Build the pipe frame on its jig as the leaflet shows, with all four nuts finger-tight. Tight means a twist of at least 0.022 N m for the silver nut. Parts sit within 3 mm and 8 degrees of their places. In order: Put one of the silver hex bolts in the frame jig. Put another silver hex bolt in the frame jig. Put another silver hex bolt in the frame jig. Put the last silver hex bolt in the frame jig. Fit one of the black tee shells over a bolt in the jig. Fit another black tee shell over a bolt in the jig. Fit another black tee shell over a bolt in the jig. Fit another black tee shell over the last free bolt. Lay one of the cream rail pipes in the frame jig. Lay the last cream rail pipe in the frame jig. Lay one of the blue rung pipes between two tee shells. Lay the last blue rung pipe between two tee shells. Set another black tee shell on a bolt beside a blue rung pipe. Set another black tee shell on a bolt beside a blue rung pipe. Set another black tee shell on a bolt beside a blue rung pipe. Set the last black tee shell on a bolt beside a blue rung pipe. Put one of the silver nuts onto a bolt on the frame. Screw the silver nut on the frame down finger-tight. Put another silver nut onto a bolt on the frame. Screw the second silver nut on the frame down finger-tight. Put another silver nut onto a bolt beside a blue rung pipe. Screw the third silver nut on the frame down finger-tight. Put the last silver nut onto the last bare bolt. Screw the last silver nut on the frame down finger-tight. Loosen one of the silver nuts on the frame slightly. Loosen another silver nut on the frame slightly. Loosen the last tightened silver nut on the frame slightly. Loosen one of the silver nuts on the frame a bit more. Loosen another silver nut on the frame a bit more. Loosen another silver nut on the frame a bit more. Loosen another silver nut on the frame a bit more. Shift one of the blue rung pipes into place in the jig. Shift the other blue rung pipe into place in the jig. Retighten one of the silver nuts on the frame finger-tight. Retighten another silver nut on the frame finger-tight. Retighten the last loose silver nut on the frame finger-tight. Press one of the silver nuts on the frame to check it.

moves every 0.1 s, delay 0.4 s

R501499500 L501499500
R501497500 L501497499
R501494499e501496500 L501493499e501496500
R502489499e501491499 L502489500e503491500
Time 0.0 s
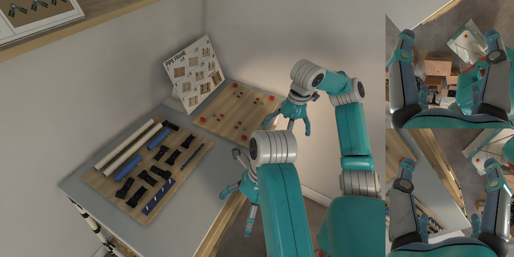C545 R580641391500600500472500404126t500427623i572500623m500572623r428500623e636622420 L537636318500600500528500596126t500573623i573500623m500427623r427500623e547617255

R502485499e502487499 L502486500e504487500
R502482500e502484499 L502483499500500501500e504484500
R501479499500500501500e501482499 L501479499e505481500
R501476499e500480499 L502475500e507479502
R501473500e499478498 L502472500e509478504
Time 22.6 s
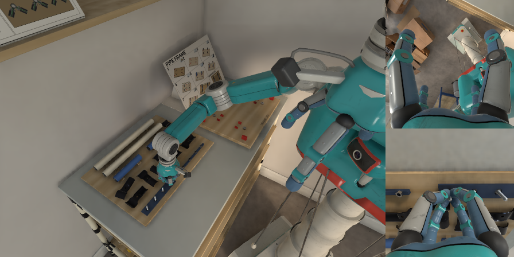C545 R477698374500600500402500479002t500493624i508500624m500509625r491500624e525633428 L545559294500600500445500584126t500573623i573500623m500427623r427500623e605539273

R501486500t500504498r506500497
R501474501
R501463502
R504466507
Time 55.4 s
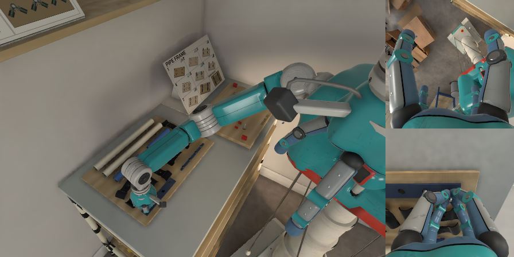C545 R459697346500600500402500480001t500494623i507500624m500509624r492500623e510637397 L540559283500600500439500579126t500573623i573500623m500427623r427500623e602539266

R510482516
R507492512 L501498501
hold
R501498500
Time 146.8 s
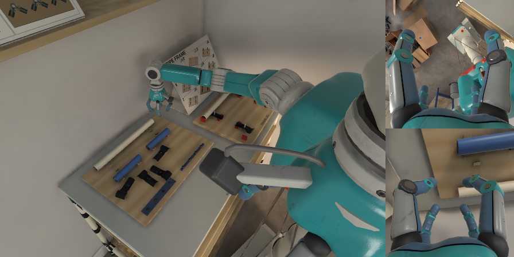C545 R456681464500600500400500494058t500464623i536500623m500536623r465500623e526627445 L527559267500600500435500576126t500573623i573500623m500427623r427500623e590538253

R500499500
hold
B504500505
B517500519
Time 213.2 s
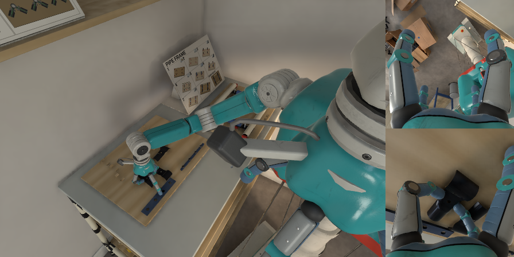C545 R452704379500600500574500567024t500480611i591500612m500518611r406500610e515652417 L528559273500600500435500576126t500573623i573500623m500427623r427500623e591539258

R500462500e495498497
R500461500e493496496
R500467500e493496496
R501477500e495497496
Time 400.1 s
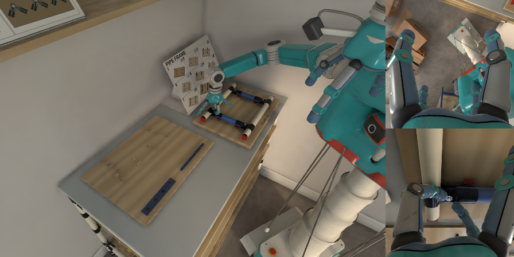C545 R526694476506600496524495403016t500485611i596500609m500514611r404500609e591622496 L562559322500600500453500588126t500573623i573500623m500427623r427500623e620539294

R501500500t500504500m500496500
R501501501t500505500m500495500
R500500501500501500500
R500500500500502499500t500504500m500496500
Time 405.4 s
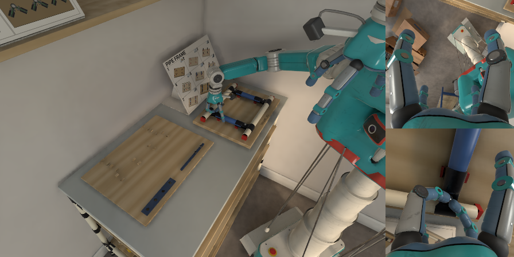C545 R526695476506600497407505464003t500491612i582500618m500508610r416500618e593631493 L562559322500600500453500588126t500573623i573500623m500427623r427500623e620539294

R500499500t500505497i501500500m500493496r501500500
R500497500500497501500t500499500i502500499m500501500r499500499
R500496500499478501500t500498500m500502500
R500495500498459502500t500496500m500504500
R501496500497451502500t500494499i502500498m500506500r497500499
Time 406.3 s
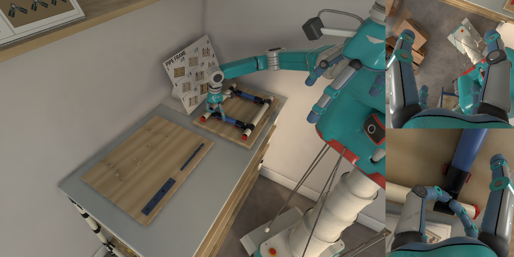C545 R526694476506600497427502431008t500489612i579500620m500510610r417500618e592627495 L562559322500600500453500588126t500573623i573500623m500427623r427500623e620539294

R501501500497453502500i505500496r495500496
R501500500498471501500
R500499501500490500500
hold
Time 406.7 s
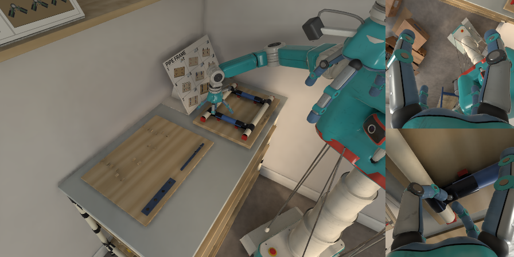C545 R526694476506600496487497401015t500486611i591500613m500513611r409500613e591623496 L562559322500600500453500588126t500573623i573500623m500427623r427500623e620539294

hold
R501500500t500504500m500496500
R501501500t500505500
R501501500500502500500t500505500m500496501
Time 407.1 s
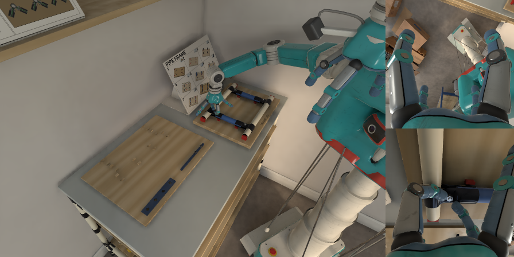C545 R526694476506600497532495405015t500485611i596500609m500514611r404500609e590622496 L562559322500600500453500588126t500573623i573500623m500427623r427500623e620539294

R501500500500503500500t500505500m500496501
R501500501500504500500t500505500m500497501
R501500501500508500500t500500499m500496501
R501500500501521499500t500503498m500496498e502507498
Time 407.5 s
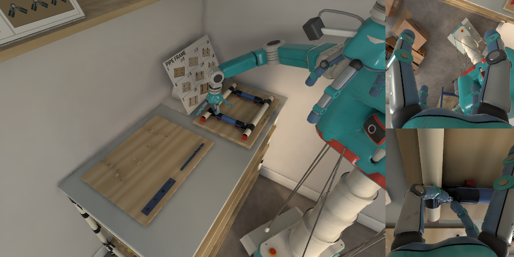C545 R526695476506600496531495405007t500490611i596500609m500510610r404500609e590622496 L562559322500600500453500588126t500573623i573500623m500427623r427500623e620539294

R501500500502535498500t500505496i499500501m500494495r503500502
R500500500502542498500t500507496i498500502m500494495r504500504
R500500500503544498500i497500503m500493495r505500504
R500500500503544498500t500507495i497500503m500491494r505500504
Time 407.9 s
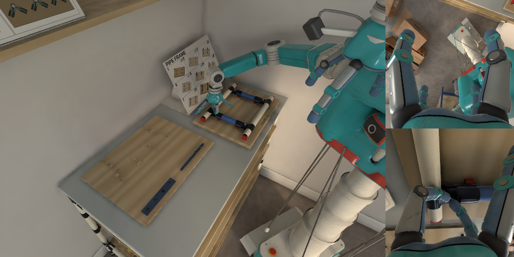C545 R526695476506600496515495401003t500491612i596500609m500507611r404500609e591623496 L562559322500600500453500588126t500573623i573500623m500427623r427500623e620539294

R501500499502544499500t500508494i497500502
R501500499502544499500i498500502m500490493r504500503
R501500499502543498500t500509493i499500501m500489492r504500502
R500500499502543498500
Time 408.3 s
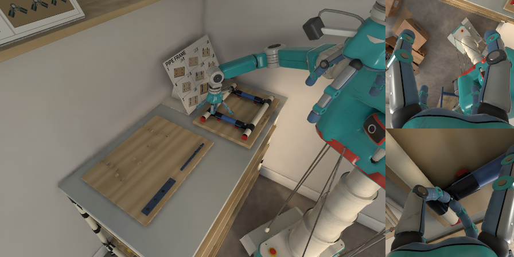C545 R526695477506600497452500412003t500491612i593500611m500508610r409500613e592626495 L562559322500600500453500588126t500573623i573500623m500427623r427500623e620539294

R500500499502541498500t500510492m500488491r502500502
R500500499502526499500i499500500m500487491r501500501
hold
R500500499500502500500t500512490i499500501m500486489r501500500
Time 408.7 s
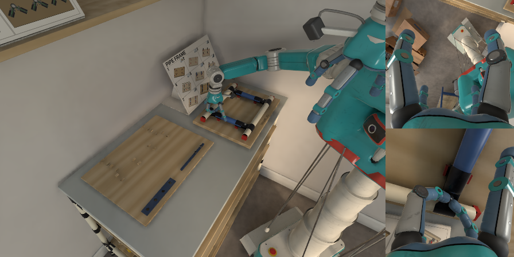C545 R526695477506600496409504459003t500491612i590500614m500508610r414500616e593630493 L562559322500600500453500588126t500573623i573500623m500427623r427500623e620539294

Ri495500503m500485488r502500501
Rt500510492i495500503m500488491
R500499499t500503498i499500501m500496498r500500501
R500498499499496500500t500499500i503500498m500501500r499500500
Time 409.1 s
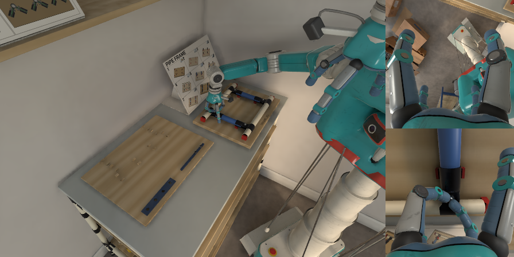C545 R526695477506600497402505481003t500491612i589500614m500508610r415500617e593631493 L562559322500600500453500588126t500573623i573500623m500427623r427500623e620539294

R500496499498476501500t500498500m500502500
R500495499497456502500t500496500m500504500
R501496500497447502500t500494500i499500500m500506501r501500500
R501498500497445502500i507500495r493500495
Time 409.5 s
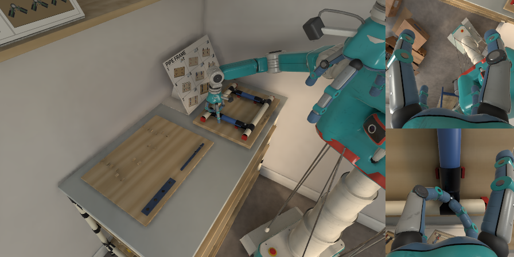C545 R526695477506600497403505478003t500491612i588500615m500508610r414500617e593631493 L562559322500600500453500588126t500573623i573500623m500427623r427500623e620539294

R500498500496444502500t500498499i509500493r490500492
R500498500496444502500r491500493
R500500500497444503500i505500496
R501501501497448503500i504500497
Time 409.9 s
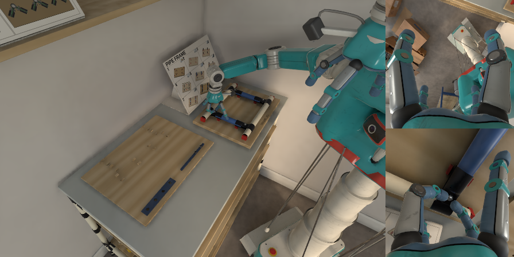C545 R526694476506600497443501418014t500486612i585500618m500513611r417500619e592626495 L562559322500600500453500588126t500573623i573500623m500427623r427500623e620539294

R501500501498468501500r496500497
Ri503500497
R500499500500498500500i503500497r496500496
Ri503500497r497500497
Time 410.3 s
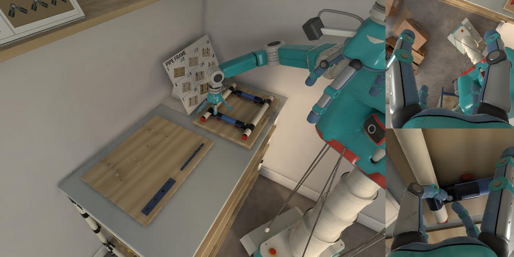C545 R526694476506600496522495403015t500485611i591500613m500514611r412500615e591622496 L562559322500600500453500588126t500573623i573500623m500427623r427500623e620539294

Rm500501501r497500497
R501499500500504500500i505500495r493500494
R501499500501522499500i503500497e503508498
R501499500502538499500i503500497
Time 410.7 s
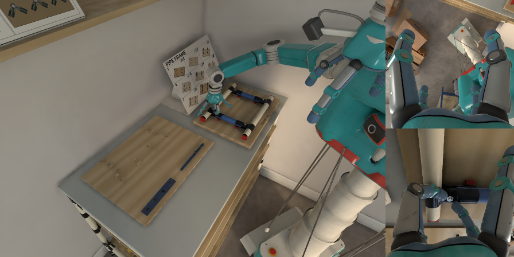C545 R526694476506600496532495406015t500485611i592500612m500514611r409500613e590622496 L562559322500600500453500588126t500573623i573500623m500427623r427500623e620539294

R500499500502528499500i503500497m500502501r498500498
Ri505500495m500501500
R500498500500501500500
hold
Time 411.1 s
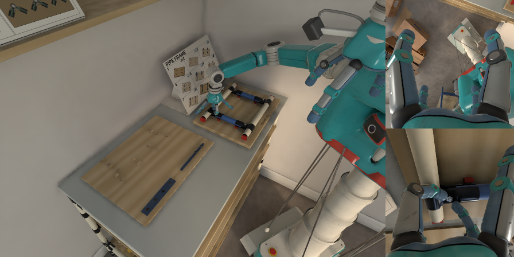C545 R526695476506600496502496400015t500485611i592500612m500514611r404500609e591624495 L562559322500600500453500588126t500573623i573500623m500427623r427500623e620539294

Rt500504500i503500497m500496500
R500499500t500505500i503500497m500495500
R500500500t500505500m500495500
R500500500500501500500t500505500m500495500
R501499500500502500500t500503500m500495500
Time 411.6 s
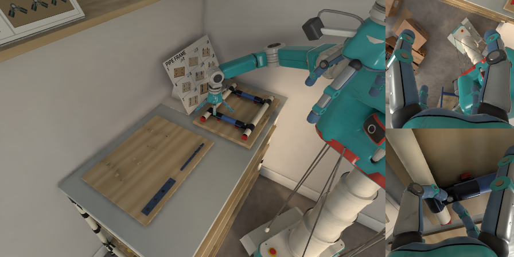C545 R526695476506600496493497400016t500486611i593500611m500515611r404500608e591625495 L562559322500600500453500588126t500573623i573500623m500427623r427500623e620539294

R501499500500502500500t500502499m500497498
R501499500500505500500t500503497i502500498m500494495r503500502
R501500500501517499500i501500499r504500504
R501500500502529499500t500505497m500493496r504500504
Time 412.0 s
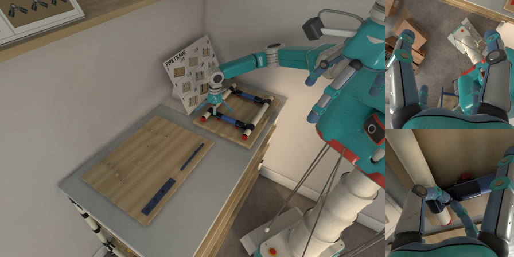C545 R526695476506600496492497400006t500491611i593500612m500510612r404500608e591625495 L562559322500600500453500588126t500573623i573500623m500427623r427500623e620539294

R501499500502534499500i501500499m500492496r504500503
R501500500502533498500t500506496i501500500m500492495r503500502
R501500500501521499500t500507495m500490493r501500501
Ri500500499r499500499
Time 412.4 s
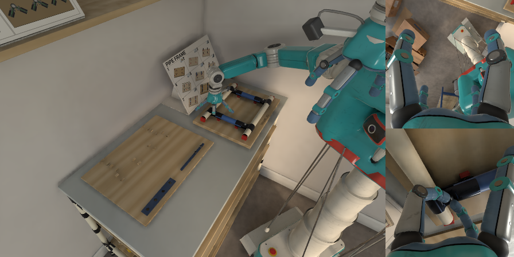C545 R526695476506600496474498403006t500490611i592500613m500510611r406500610e592626495 L562559322500600500453500588126t500573623i573500623m500427623r427500623e620539294

Rt500508494i498500501m500489492
Rt500509494i495500503m500488491
Rt500507495i496500503m500490493r501500501
R501499499t500502499i500500501m500496498r501500501
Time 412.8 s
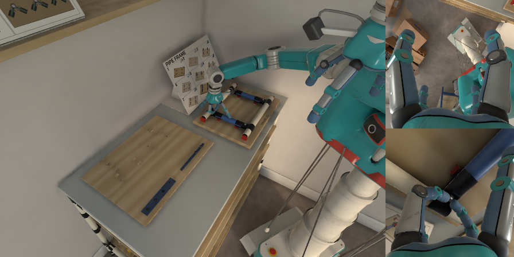C545 R526695477506600496440500420006t500490612i591500613m500510612r411500615e592628494 L562559322500600500453500588126t500573623i573500623m500427623r427500623e620539294

Rt500499500i503500498m500501500r501500501
R501498499t500498500m500502500
Rt500496500m500504500
Rt500495500m500505500
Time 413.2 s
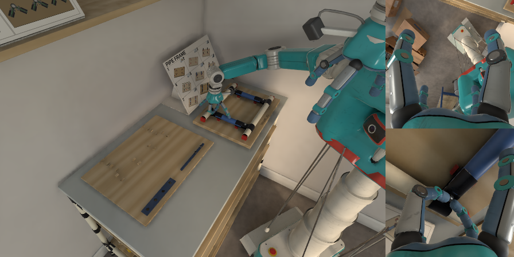C545 R526695477505600496440500420006t500490612i587500615m500510612r410500614e592628494 L562559322500600500453500588126t500573623i573500623m500427623r427500623e620539294

Rt500497500i503500498r497500497
Ri504500497m500502500r496500497
Rt500500499i504500496
R501496500t500499499i503500497
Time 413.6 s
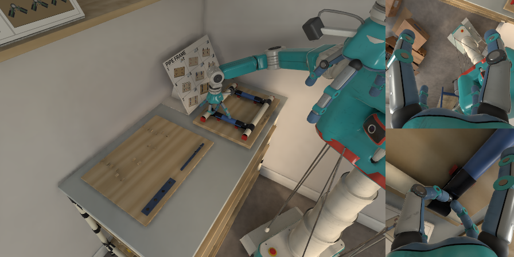C545 R526695476506600496440500420011t500487612i590500613m500512612r411500614e592628494 L562559322500600500453500588126t500573623i573500623m500427623r427500623e620539294

R501487500501500501500i503500498m500501499r497500497
R500476499502499503500r497500497
R497468491502495504500r497500497
R493468479502488504500
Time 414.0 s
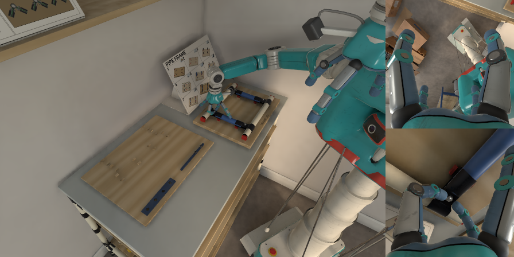C545 R526695476506600496440500420016t500485611i593500611m500515612r408500612e592627494 L562559322500600500453500588126t500573623i573500623m500427623r427500623e620539294

R487476463501478502500r494500495
R481486449500469501500
R479492443500466500500r497500497
R478496442500465500500r498500498
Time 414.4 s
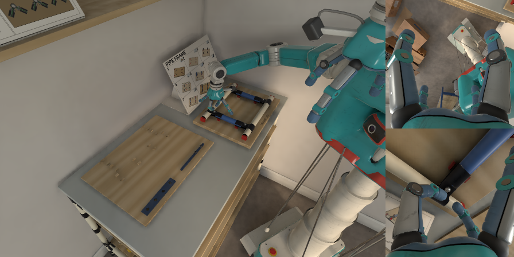C545 R525684473501600499445500417018t500484611i596500608m500515611r408500612e592622497 L562559322500600500453500588126t500573623i573500623m500427623r427500623e620539294

R478500443500465500500
R478504443500466500500
R481513449499469500500
R486521458499475501500
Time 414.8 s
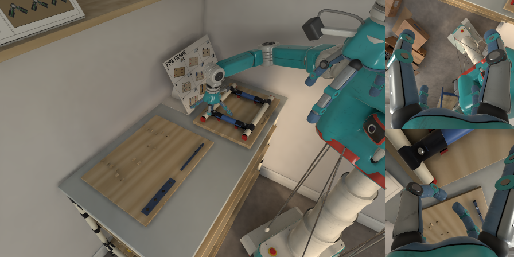C545 R517679451500600500488500401018t500484611i596500609m500516611r405500610e576623488 L562559322500600500453500588126t500573623i573500623m500427623r427500623e620539294

R493523475500485501500
R498520491500494500500
R500512499
hold
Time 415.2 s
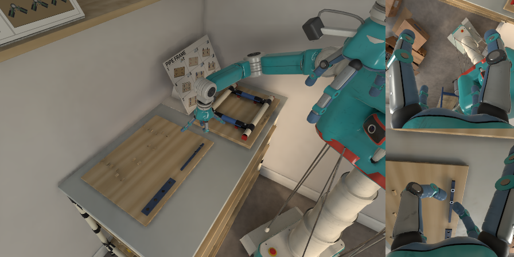C545 R509684427501600500537500407018t500484611i596500609m500516611r405500610e563630472 L562559322500600500453500588126t500573623i573500623m500427623r427500623e620539294

hold
hold
hold
hold
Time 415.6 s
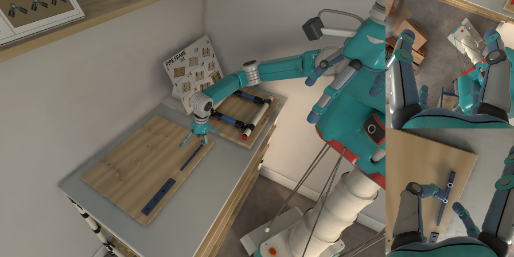C545 R507692423501600500546500411018t500484611i596500609m500516611r405500610e562633469 L562559322500600500453500588126t500573623i573500623m500427623r427500623e620539294

R501511501500499501500
R502523502
R503524501
R502518501
R501509500
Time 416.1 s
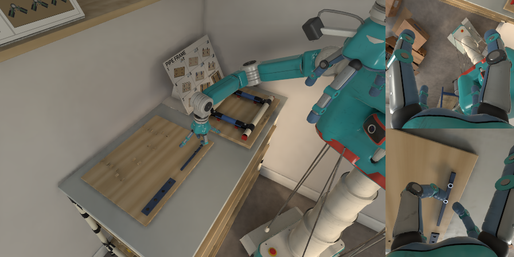C545 R507694423500600500546500411018t500484611i596500609m500516611r405500610e563633469 L562559322500600500453500588126t500573623i573500623m500427623r427500623e620539294

hold
R501498500
hold
hold
